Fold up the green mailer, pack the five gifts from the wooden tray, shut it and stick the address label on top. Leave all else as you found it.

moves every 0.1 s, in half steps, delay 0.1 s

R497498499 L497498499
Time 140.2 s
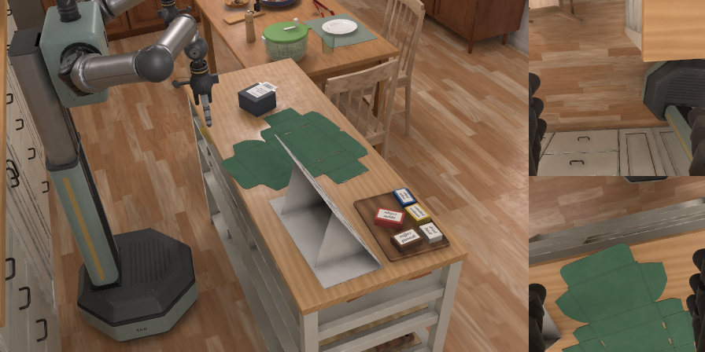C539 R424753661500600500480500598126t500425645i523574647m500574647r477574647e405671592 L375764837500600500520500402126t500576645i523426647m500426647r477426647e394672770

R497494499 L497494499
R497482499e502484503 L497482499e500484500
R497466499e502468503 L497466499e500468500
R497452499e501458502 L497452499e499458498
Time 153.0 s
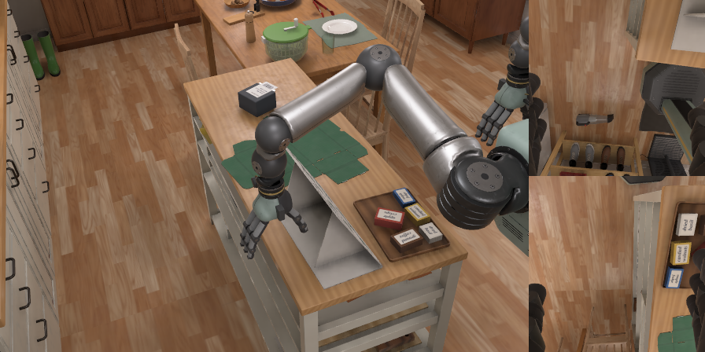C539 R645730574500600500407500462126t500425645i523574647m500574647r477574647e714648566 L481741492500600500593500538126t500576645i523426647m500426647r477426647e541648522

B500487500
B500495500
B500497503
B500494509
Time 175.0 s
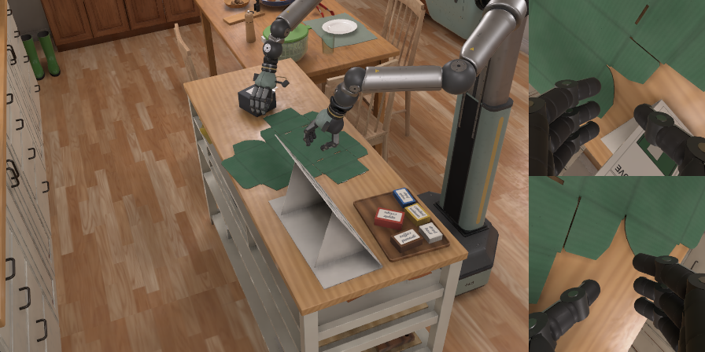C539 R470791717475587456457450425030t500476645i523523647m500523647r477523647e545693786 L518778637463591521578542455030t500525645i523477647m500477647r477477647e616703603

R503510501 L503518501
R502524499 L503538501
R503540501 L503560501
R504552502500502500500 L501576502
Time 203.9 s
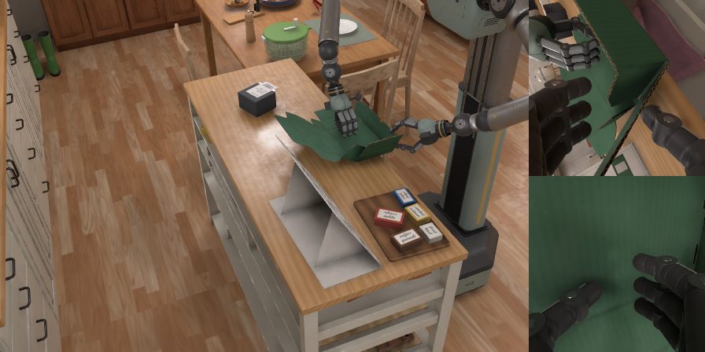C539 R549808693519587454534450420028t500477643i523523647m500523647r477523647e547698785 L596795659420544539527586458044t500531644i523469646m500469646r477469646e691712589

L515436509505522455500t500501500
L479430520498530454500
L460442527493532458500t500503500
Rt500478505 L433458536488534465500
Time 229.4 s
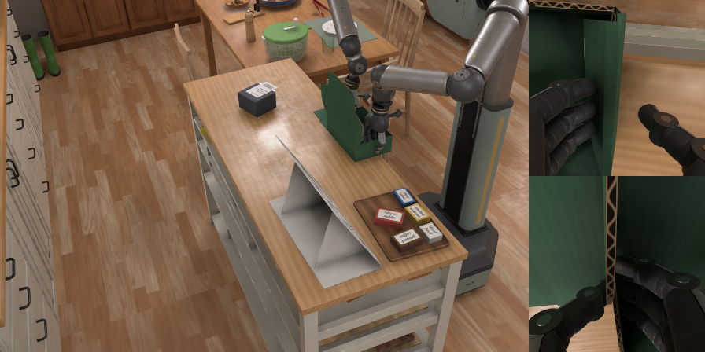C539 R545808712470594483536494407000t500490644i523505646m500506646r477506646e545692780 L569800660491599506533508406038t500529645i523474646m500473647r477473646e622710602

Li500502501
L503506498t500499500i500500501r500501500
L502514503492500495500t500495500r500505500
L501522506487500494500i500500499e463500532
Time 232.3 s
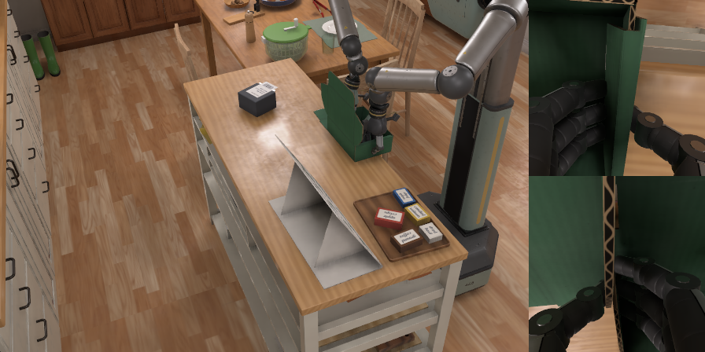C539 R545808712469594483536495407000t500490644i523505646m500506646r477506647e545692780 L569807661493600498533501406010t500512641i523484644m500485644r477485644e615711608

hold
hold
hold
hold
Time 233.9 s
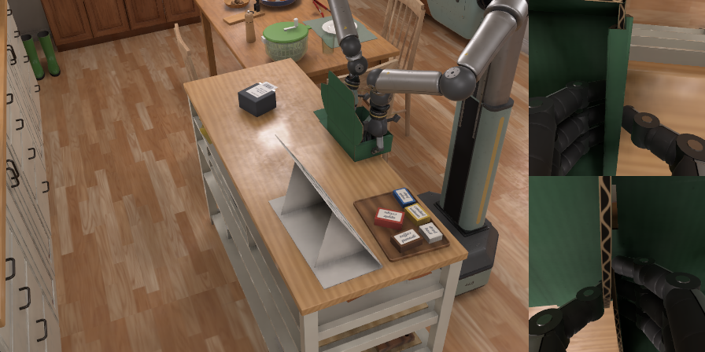C539 R545808712470594483536495407000t500490644i523505646m500505646r477506646e545692780 L569807661492600501533504406004t500509640i523487644m500487644r477488644e617711606

L500494504507500503500m500510497r500512496
L500496504504500502500t500482491i500511496m500511496
hold
Lt500481490i500512496m500512495r500513495
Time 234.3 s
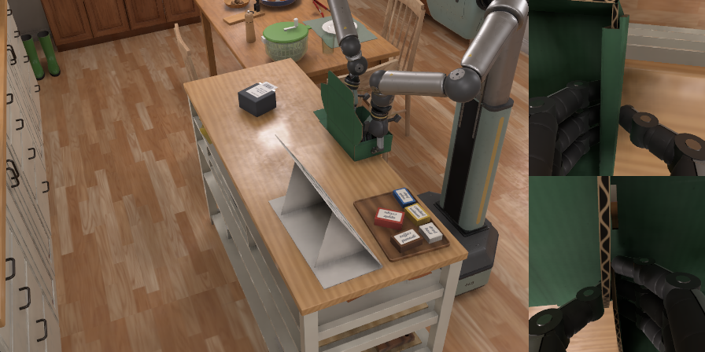C539 R545808713470594483536495407000t500490644i523505646m500505646r477506646e545692781 L569806661490599505533508406004t500509641i523487645m500487645r477488645e620711604

Ri500493498r500491496
hold
L499502505497500499500
L499504505493500497500
L498506508488500496500
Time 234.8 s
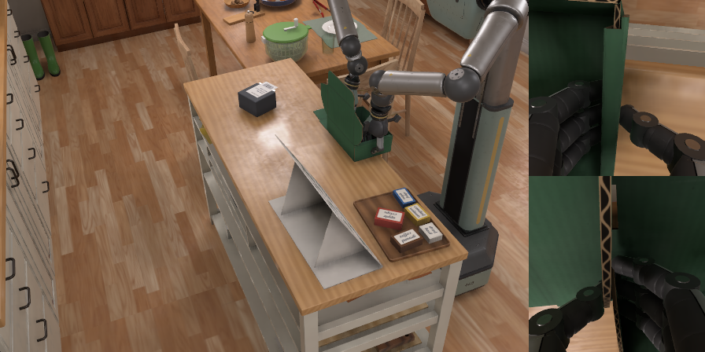C539 R545808712470594483536495407000t500490644i523505646m500505646r477506646e545692781 L569807661491600504533507406003t500509641i523488645m500488645r477488645e619711604

L498510508484498493500e456496536
L500512507484498493500e454492540
L499516505485500495500e462494537
L499516505489500497500e472498531
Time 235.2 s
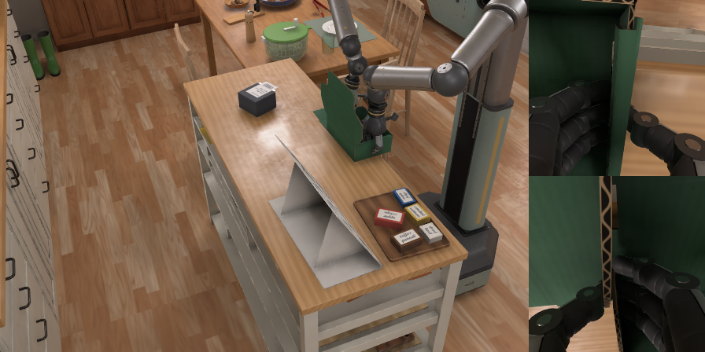C539 R545808713470594483536495407000t500490644i523505646m500505646r477506646e545692780 L569807661495600492534494406004t500510641i523488645m500488644r477489645e610708611

hold
Lt500479489i500510496m500510497r500511496
hold
hold
L499514503502500499500t500485492i500507497m500507497r500508497
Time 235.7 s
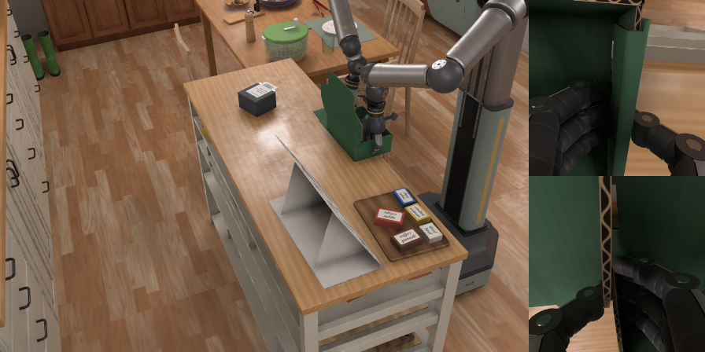C539 R545808713470594483536495407000t500490644i523505646m500505646r477506646e545692780 L569807661495599490534492406004t500510641i523489644m500489644r477489645e609708613

L499510503503500501500t500495498i500502499m500502499r500502499e500494496
L501508502505500501500t500501500i500499500m500499500r500499500e499488494
L501504502508500502500e506488487
L503498501508500502500i500499500m500499500r500499500
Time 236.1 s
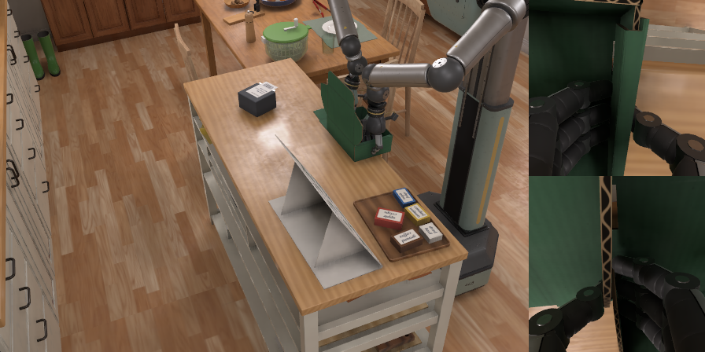C539 R545808713470594483536495407000t500490644i523505646m500505646r477506646e545692781 L569807661494600494534496406007t500512642i523488644m500488644r477488645e609705610

L503494501508500502500t500500499i500499500m500499500r500499500
Lt500502500i500496500m500496500r500496500
Lt500503500m500496500r500496500
Lm500497500r500497500
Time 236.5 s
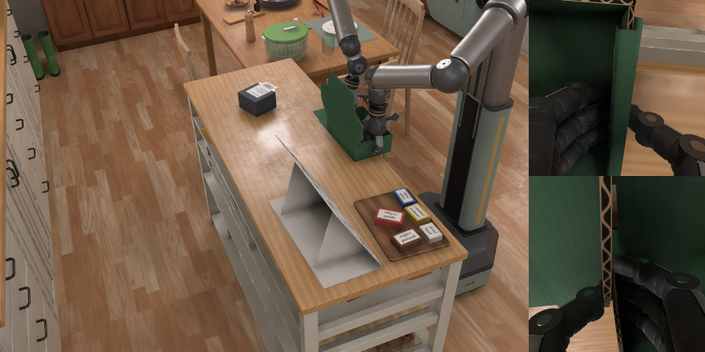C539 R545808713470594483536495407000t500490644i523505646m500505646r477506646e545692781 L569806661494600497534500406011t500514642i523485644m500485645r477486645e611705608

L501498502i500499500m500499500r500499500
Lt500503501i500498501m500498501r500498501
L500490500502500499500t500505502i500497501m500497501r500497501
L499478498502500496500t500505503i500496502m500497502r500496502
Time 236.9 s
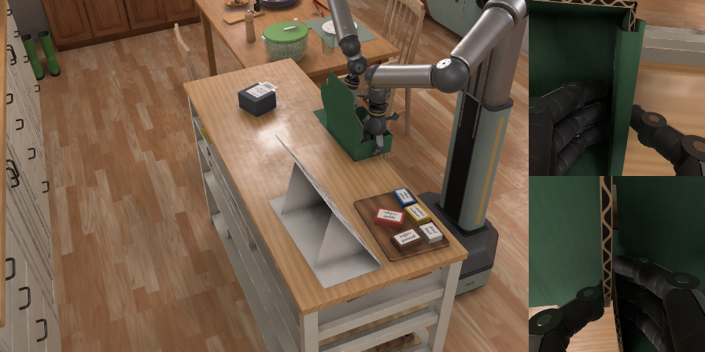C539 R545808713470594483536495407000t500490644i523505646m500505646r477506646e545692781 L569805661494600498534500406017t500517643i523482645m500482645r477482645e611705608

L500460496502500492500t500505502m500497501r500497501
L503442493504500491500e486452492
L505440492503500493500r500499500e485436491
L505448492e487440494
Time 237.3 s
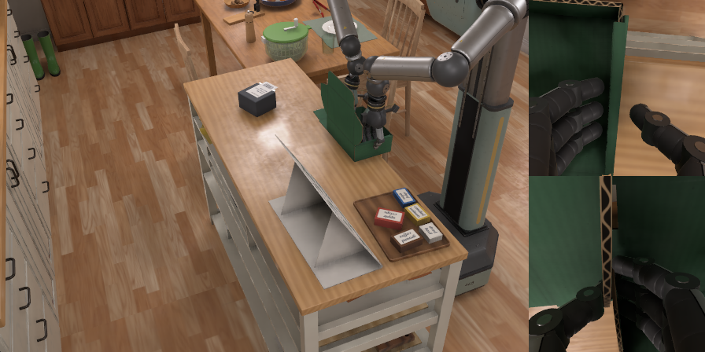C539 R545808713470594483536495407000t500490644i523505646m500505646r477506646e545692781 L569796660499600500534501406024t500521644i523480646m500480646r477480647e610699606

L506468491e496460493
L507488484
L505502485
L505512492
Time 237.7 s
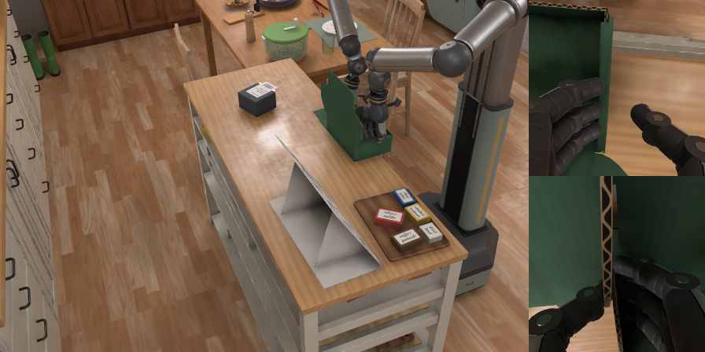C539 R545808713470594483536495407000t500490644i523505646m500505646r477506646e545692780 L570791657499600500534500406025t500522645i523480646m500479646r477479647e610690604

L502518499
L499518503i500499500
L499514503
L500514500499500498500m500498501r500498501
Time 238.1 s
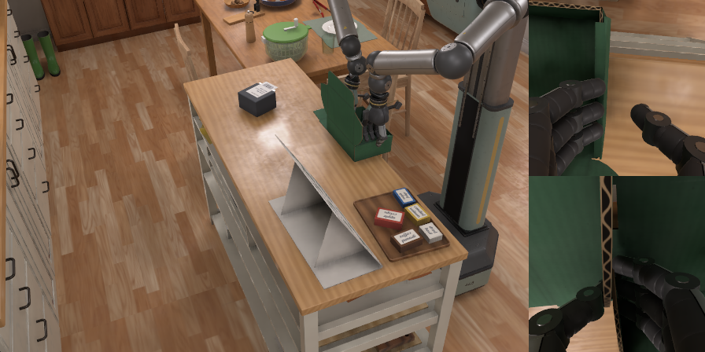C539 R545808713470594483536495407000t500490644i523505646m500505646r477506646e545692780 L571793657499600501534501406023t500522645i523481645m500481645r477481645e611691604

Li500496502m500497502r500497502
Lm500496502r500496502
Li500495502
L499508505497500502500i500495502m500495502r500495502
L496498516496498505500i500494503m500495503r500495503
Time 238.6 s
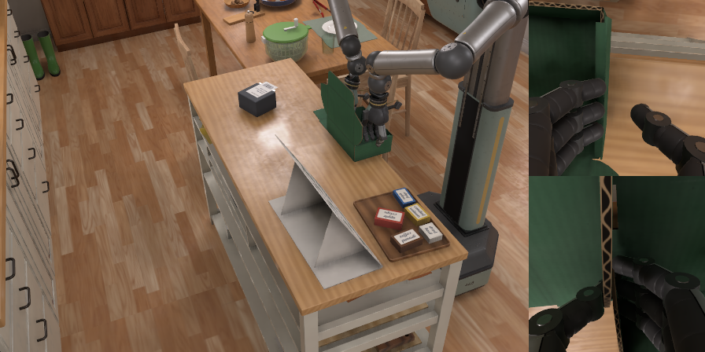C539 R545808713470594483536495407000t500490644i523505646m500505646r477506646e545692780 L571793657499600501533501406023t500522645i523482645m500481645r477481645e611691604

L495514522495498508500m500494503r500494503
L495544522495500508500m500497501r500498500
L498562513497500507500i500501499m500501499r500501499
L501564506i500503499m500503499r500502499
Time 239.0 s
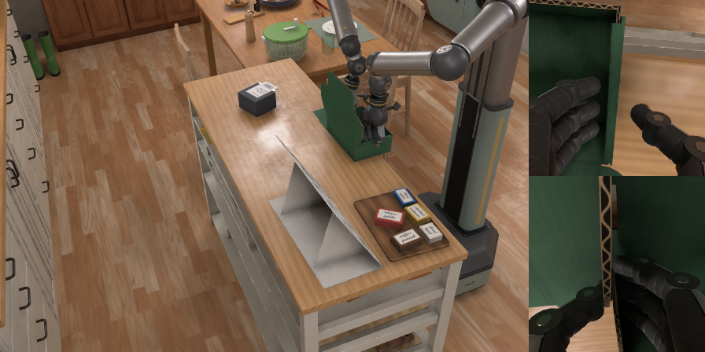C539 R545808713470594483536495407000t500490644i523505646m500505646r477506646e545692781 L569797661495600498534500406028t500522645i523476648m500476648r477476648e609694607

L503544501m500502499r500502499
L502518499i500501499e496504505
hold
hold
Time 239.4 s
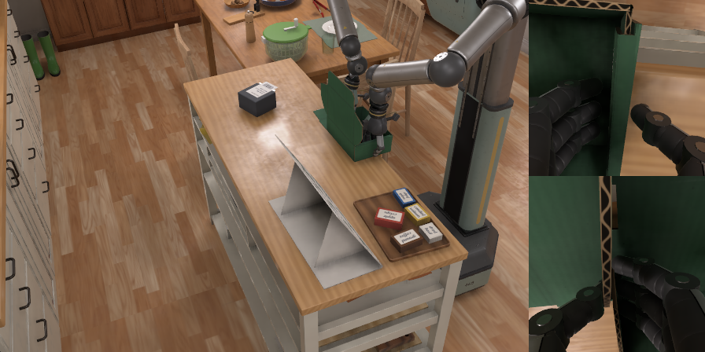C539 R545808712470594483536495407000t500490644i523505646m500505646r477506646e545692781 L569807661493600498534500406025t500522645i523479647m500479647r477479647e609700609

hold
hold
hold
L502498499
hold
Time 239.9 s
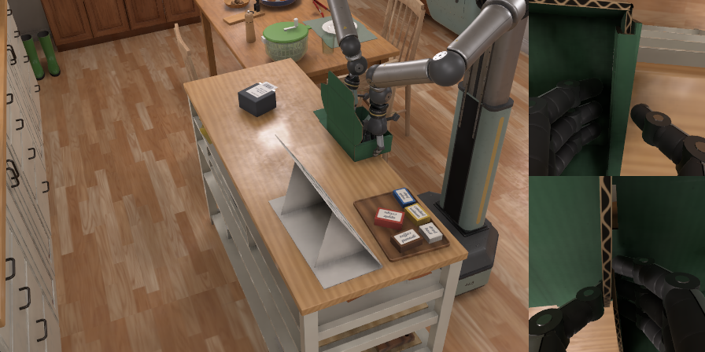C539 R545808713470594483536495407000t500490644i523505646m500505646r477506646e545692781 L569807661493600498534500406025t500522645i523479646m500479647r477479646e608699608

hold
Ri500494498 L501500502m500501500
R500508504t500507497i500497499m500496498r500496498 Lt500497500i500503500m500504500r500503500
R500506504t500499500i500499500m500500501r500500501 Lt500496500i500505500m500505500r500504500
R499504505i500501500m500501500r500501500 Lm500505500r500504500
R500500504t500499500 Lt500496500i500505500m500505500r500504500
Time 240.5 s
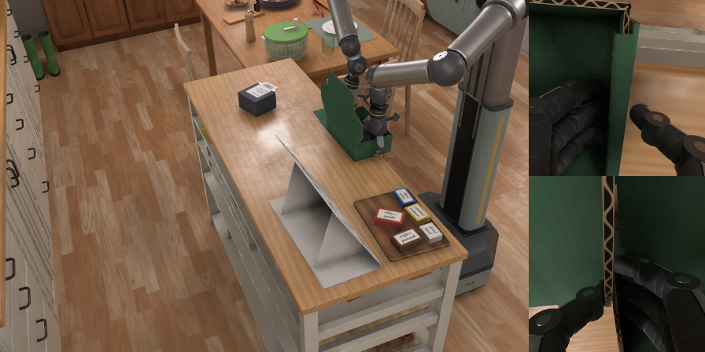C539 R545808713470594483536495407000t500489644i523505646m500506646r477507647e545692781 L569807661493600498534500406021t500520645i523481646m500482647r477481646e609699608

R502498503i500501500m500501499r500501499 Lt500496500i500505500m500505500r500504500
R503494501t500499500i500502500m500502500 Lt500496500i500505500m500505500r500504500
R508480502t500494500i500506500m500506500r500505499 Lt500496500i500505500m500506500r500505500
R515466505t500488500i500511500m500511500r500512499 L503500501t500496500i500505500m500501499r500505500
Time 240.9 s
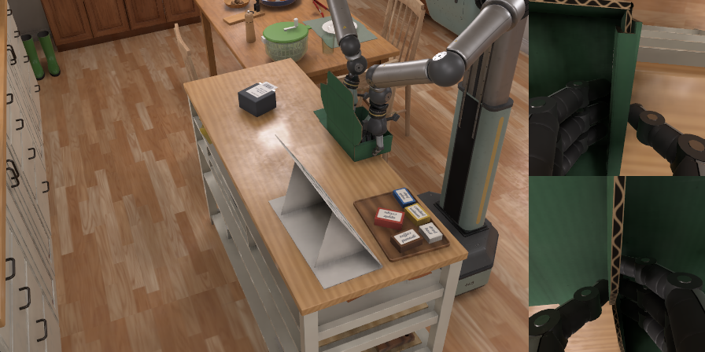C539 R545807713470594483536495407002t500488644i523507646m500508646r477509647e545692781 L569807661493600498534500406012t500516644i523486647m500487647r477485646e609699608

R520452506t500487501i500514501m500513500r500514500 L503508501t500496500i500505500r500505500
R521444508t500486501i500515501m500514501r500514501e496466505 L504516500t500501500i500501500r500502500
R523444507t500487500i500514500m500513500r500512500e496464500 Lt500490496i500505498m500507498r500505498
R523448507498502497500t500489500i500511500m500511500r500509500e498470513 L503506501t500480490i500510495m500513496r500510495
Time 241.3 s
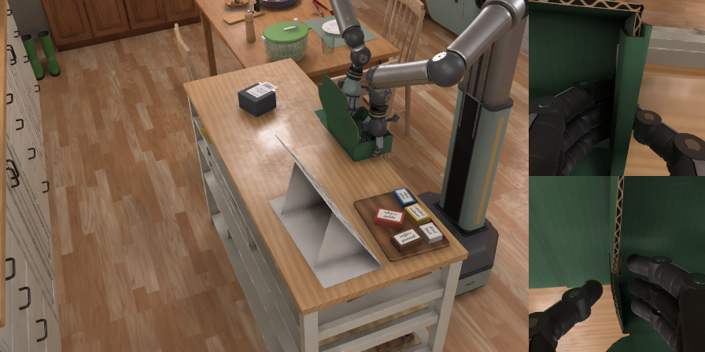C539 R548798715470594483536495407027t500476645i523520647m500520646r477522646e544686783 L569808661493600498534500406008t500514645i523490647m500488646r477489647e609700609

R515454509485510483500t500494500m500507500r500506500e506478567 Lt500472484i500515493m500517494r500514493
R507460512471518468500t500498500e518486618 Lm500515494
R505462516462520460500e536492632 Lr500514494
R509466518460522461500e544500630 Lm500515493
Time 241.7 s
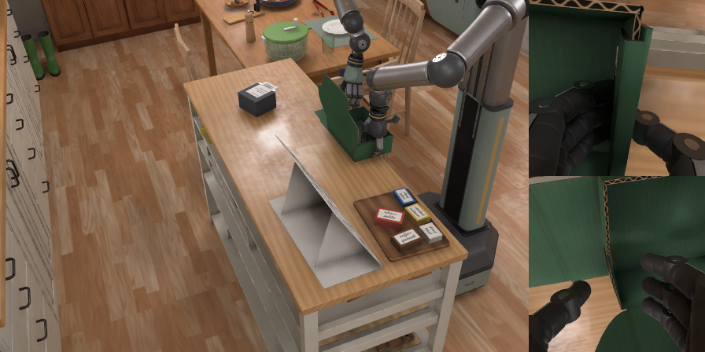C539 R552787716483594472525476406046t500467645i523530647m500531647r477530646e548680804 L569809661493600498534500406003t500512644i523491646m500491646r477490646e609700609

R515474521457526468500
R524486528455530476500
R530502538454534490500
R535518546455538504500
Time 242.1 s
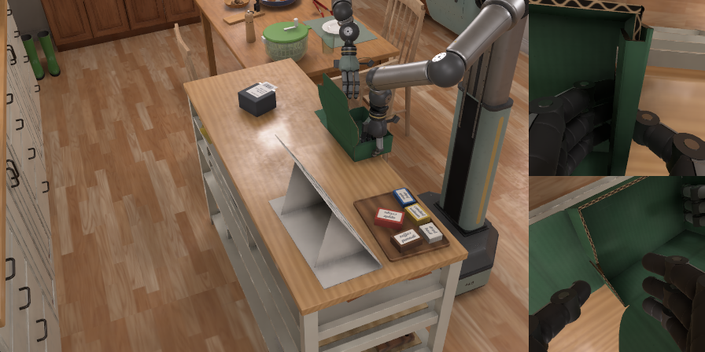C539 R555782720494585448501448415046t500467645i523531647m500531647r477531647e558684825 L569809661493600498534500406003t500512644i523491646m500491646r477490646e609700609

R539524549459540509500
R539524549460540511500
R537528545462540511500
R537532545463540513500 L501500497
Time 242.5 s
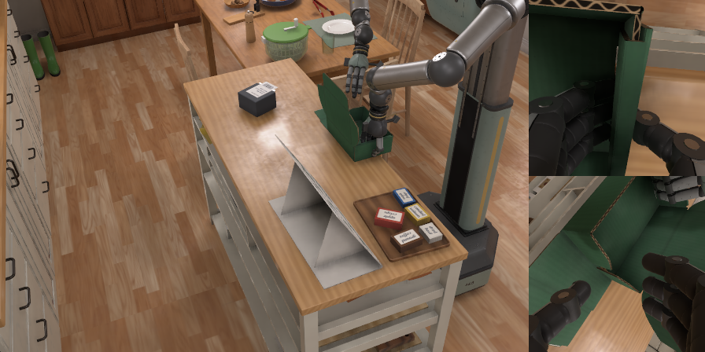C539 R562785729474565429482424437046t500467645i523531647m500531647r477531647e577694843 L570809661493600498534500406003t500512644i523491646m500491646r477491646e609700609

R530554542468534513500
R521586534476526510500
R514598522485518507500
R505586509493508504500
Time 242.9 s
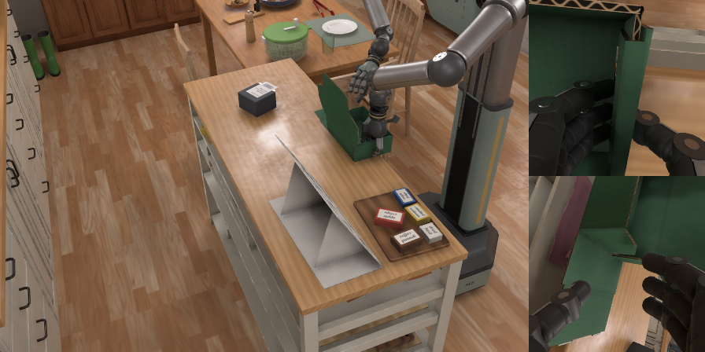C539 R567797738451545425476411462046t500467645i523531647m500531647r477531647e582711840 L569809661493600498534500406003t500512644i523491646m500491646r477490646e609700609

R488554491
R467522476
R455502472
R454500474
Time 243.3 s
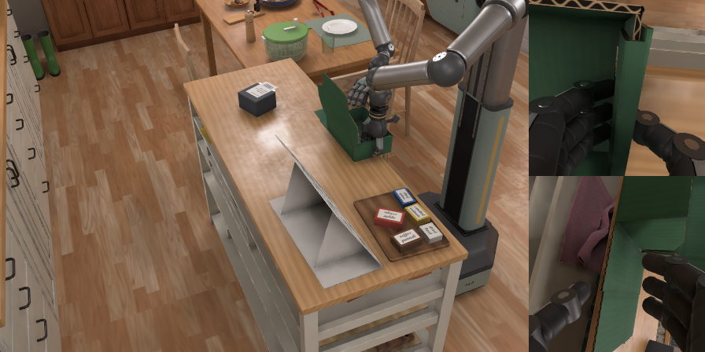C539 R564809737448541425476409466046t500467645i523531647m500531647r477531647e583721833 L569809661493600498534500406003t500512644i523491646m500491646r477490646e609700609

R469484479505498504500
R490460487510494513500
R508444486515488521500
R516440476518484526500
